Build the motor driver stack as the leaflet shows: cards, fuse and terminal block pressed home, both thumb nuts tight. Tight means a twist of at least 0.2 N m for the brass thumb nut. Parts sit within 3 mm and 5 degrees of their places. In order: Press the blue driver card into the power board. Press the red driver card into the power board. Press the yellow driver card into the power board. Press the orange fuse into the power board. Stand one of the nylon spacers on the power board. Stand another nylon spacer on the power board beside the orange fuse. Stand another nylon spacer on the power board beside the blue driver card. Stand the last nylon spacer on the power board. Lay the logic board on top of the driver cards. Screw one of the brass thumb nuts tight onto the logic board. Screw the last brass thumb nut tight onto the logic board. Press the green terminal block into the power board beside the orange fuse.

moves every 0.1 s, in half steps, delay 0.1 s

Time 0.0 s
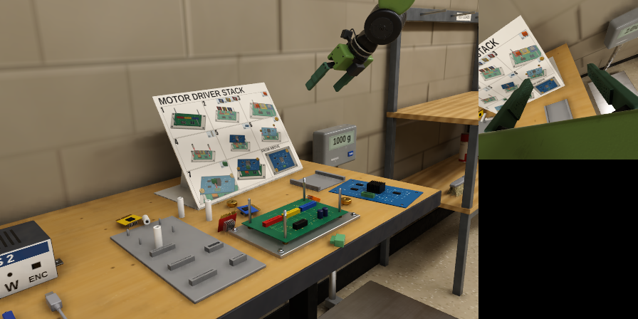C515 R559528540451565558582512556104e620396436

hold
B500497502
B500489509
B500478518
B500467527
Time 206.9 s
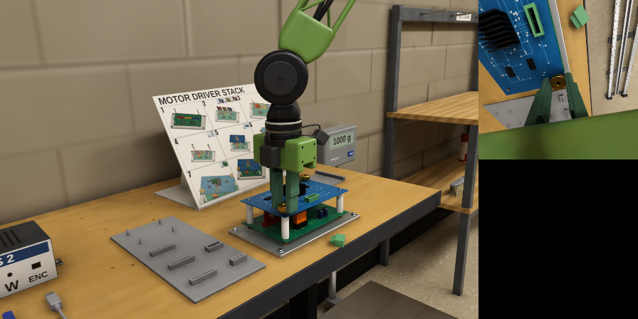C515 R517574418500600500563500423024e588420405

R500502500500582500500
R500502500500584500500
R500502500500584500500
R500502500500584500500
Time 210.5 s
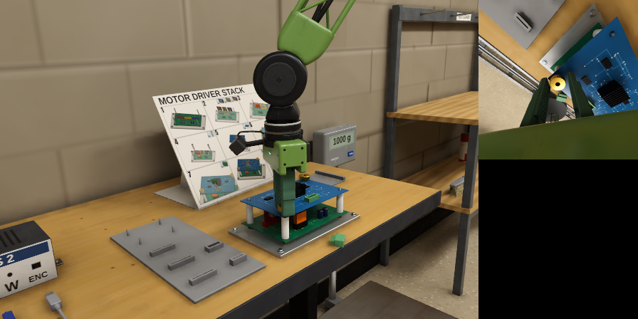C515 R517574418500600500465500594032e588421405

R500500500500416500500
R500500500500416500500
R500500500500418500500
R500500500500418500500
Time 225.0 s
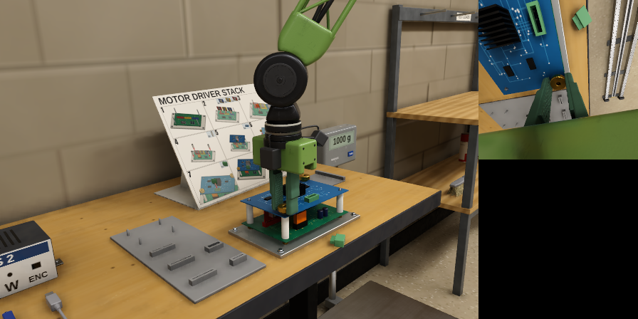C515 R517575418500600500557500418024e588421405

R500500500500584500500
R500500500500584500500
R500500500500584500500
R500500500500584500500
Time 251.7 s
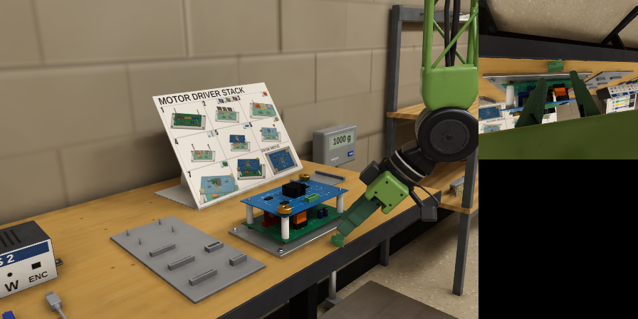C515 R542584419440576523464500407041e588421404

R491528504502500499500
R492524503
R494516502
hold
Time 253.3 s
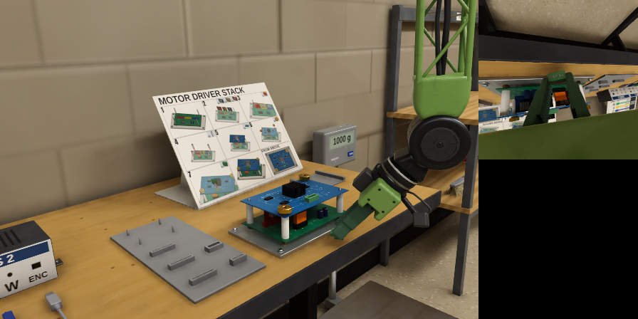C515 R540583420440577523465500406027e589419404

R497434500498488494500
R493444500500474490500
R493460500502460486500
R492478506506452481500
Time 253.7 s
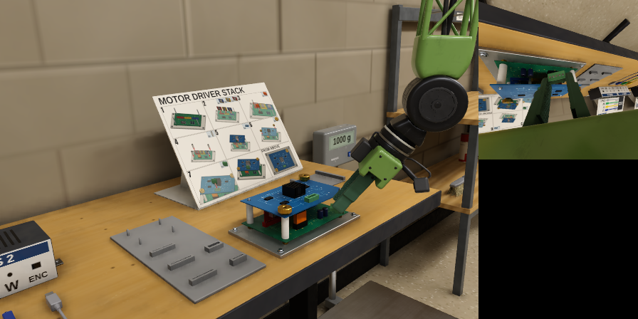C515 R539571420442581513482503402027e600407407

R495488506511446477500
R496494508515446477500
R498496511519446479500
R498496511524446478500
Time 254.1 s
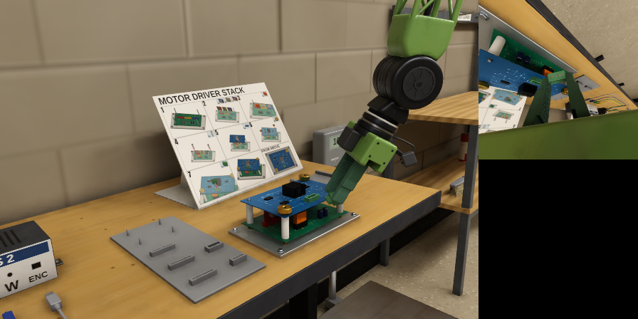C515 R538569422453588502522514403027e605404411

R498496514528444478500
R496494512533444477500
R496494512534448478500
R495496511533454481500
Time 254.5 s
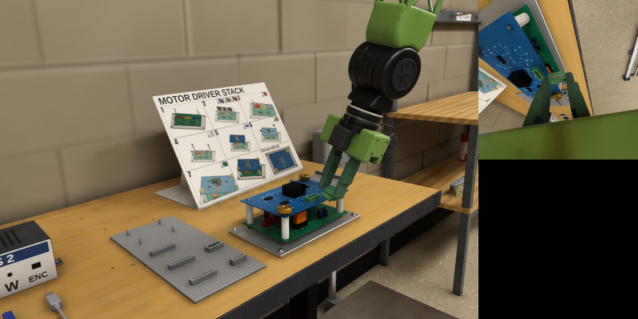C515 R538568425467594506561526425027e605403409

R495496513536452482500
R494494516542448480500
R493492517549444480500
R490492517549444480500
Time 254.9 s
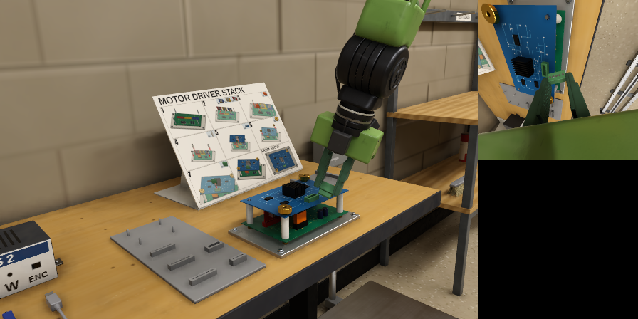C515 R537568428475594523587532463027e603404403

R492492516549444482500
R492492516550444484500
R492492516553444485500
R489492515553444485500
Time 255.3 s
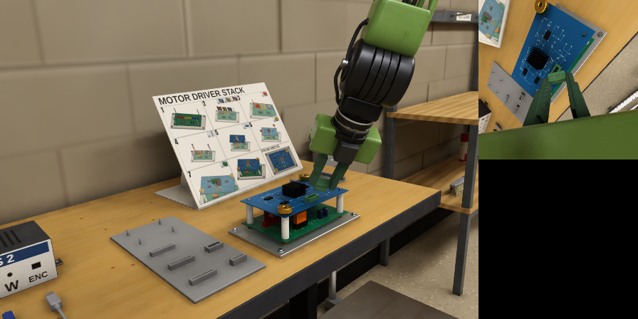C515 R535566431472585545596525513027e600406397

R490492514550444487500
R489492513547446491500
R489496508538452495500
R490504503529462496500
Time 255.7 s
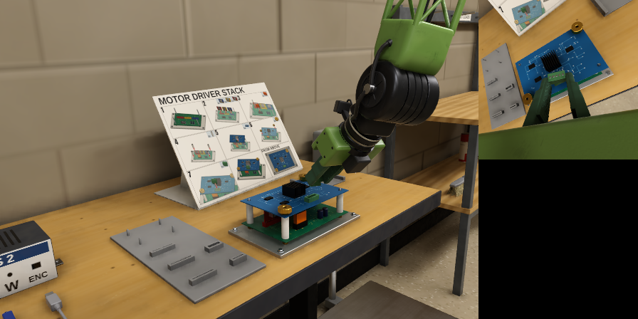C515 R532564434457570558584507554027e596410394

R494508502519474499500
R496512501510486500500
R500512500504494499500
R500510500
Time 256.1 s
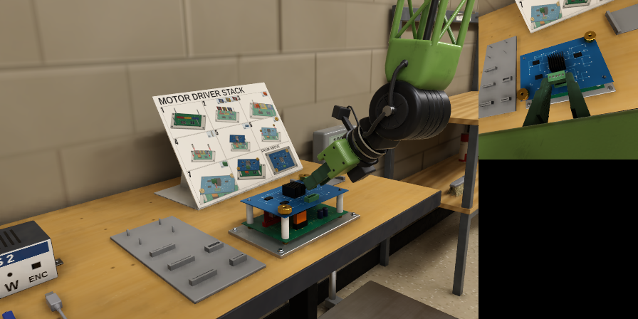C515 R531566434450564558576500565027e593414394

R500506500
hold
hold
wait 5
R500504500
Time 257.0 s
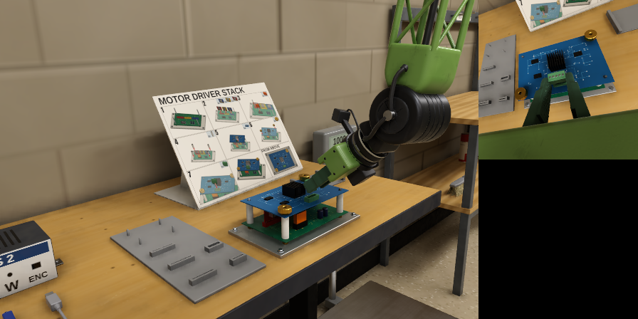C515 R531567434450564558576500565027e592414394

R500506500
R500508500
R501508502
R500510500
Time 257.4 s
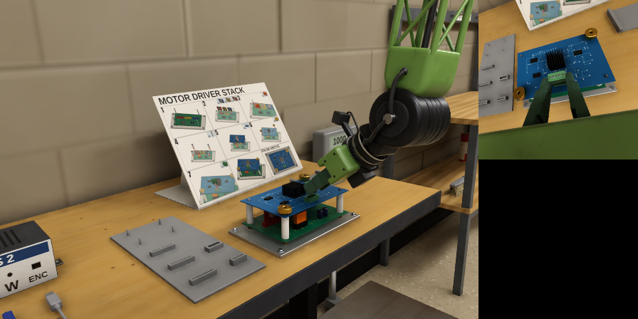C515 R532568434450564558576500565027e591415395

R500510500
R500510500
R501510502
R500512500
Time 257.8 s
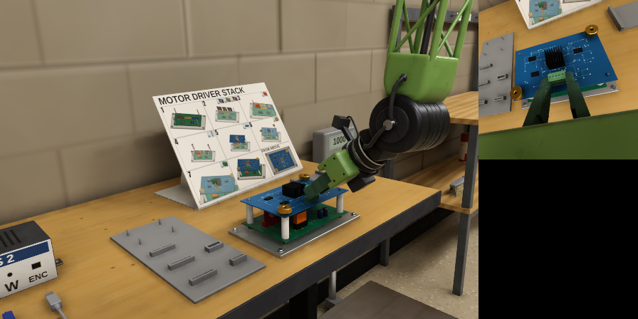C515 R531570434450564558576500565027e589417395

R500510500
R498510501
R498512501
hold
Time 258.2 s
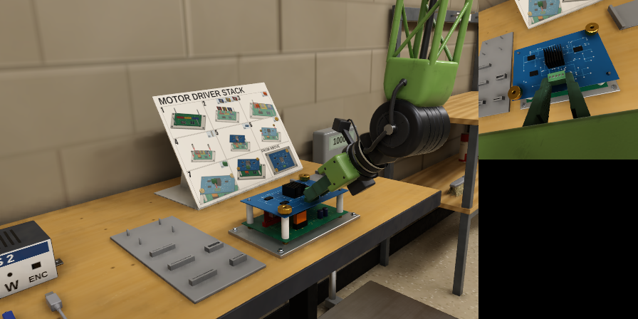C515 R531571434450563559576500565027e588418395

hold
hold
R500506500
R500500500
R502496499
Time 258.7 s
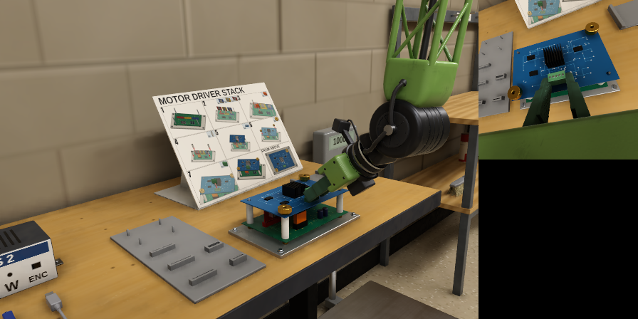C515 R531571434450564558576500565027e589418395

R502492499
hold
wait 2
R502494499501500502510
R502496499501500502508
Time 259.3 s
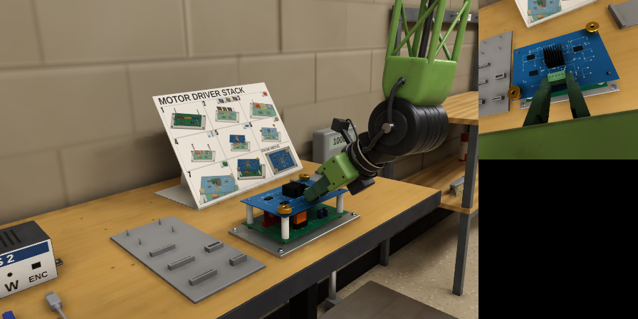C515 R531571434450565558576500565027e589418395

R502498499
hold
hold
hold
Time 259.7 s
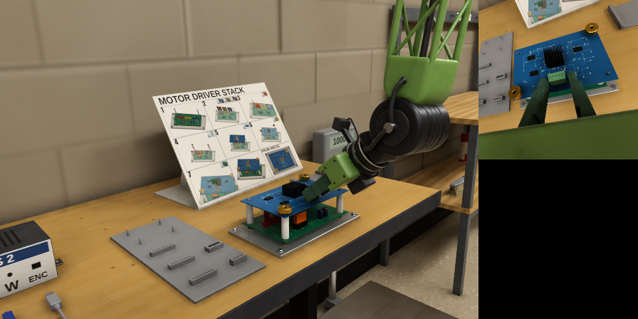C515 R532571434450564558576500565035e589418395

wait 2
R500494497
R504484495500500500514
R510466497
R515448504500500500531
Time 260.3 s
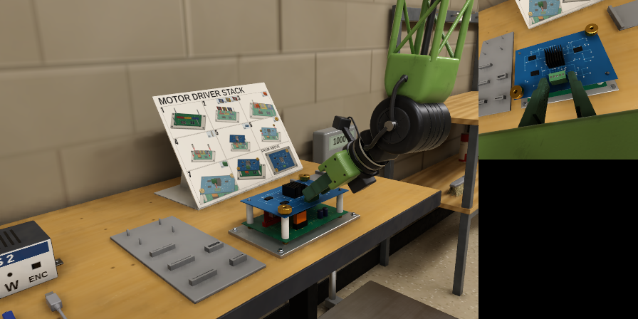C515 R532569434450564558576500565042e592414394

R528432515
R542428524500500500526
R557428538
R568430550500500500522
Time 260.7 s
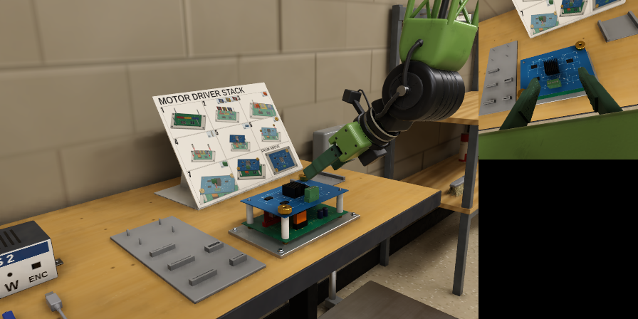C515 R539554437450564558576500565082e605401397

R577432556
R577436556500500500511
R570442551
R560452543
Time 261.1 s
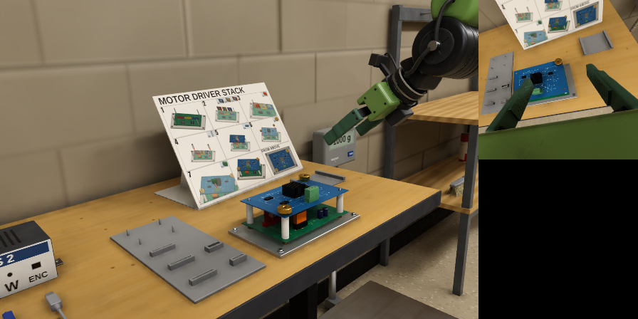C515 R555540449449564558576500566103e623388405

R544464530
R527478520
R511490509
hold
